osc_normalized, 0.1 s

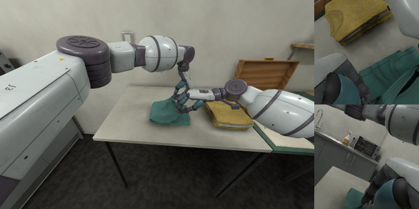R 707 -103 96, -1 53 -85, 19 84 51, 0, tips 20 53 151, 27 69 155, 5 65 153. L 863 -89 94, -1 53 -85, -10 85 52, 0, tips 20 -49 154, 27 -66 155, 6 -64 154. Base. Head 3 35. Camera 266 5 444, 82 4 -57, 5 -100 0

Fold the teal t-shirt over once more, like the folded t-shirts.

[-0.005, -0.017, -0.018, 0.014, 0.000, 0.000, 1.00, 0.000, 0.000, 0.000, 0.000, 0.000, 0.000, 0.000, 0.000, 0.000, 0.001, -0.016, -0.018, 0.014, 0.001, 0.001, 0.99, 0.000, 0.000, 0.000, 0.000, 0.000, 0.000, 0.000, 0.000, 0.000, 0.000, 0.000, 0.000, 0.000, 0.000]
